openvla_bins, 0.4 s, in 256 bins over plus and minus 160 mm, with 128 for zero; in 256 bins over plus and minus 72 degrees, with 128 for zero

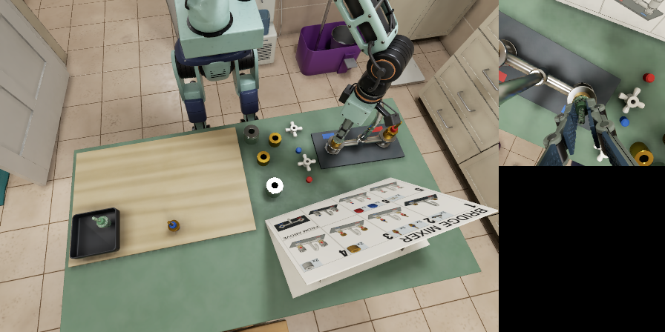R 272 -96 756, 0 40 92, -60 73 -32, 17. Base. Camera 1639, 1 -40 -92

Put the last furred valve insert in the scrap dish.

128 124 118 128 128 128 16 128 128 128
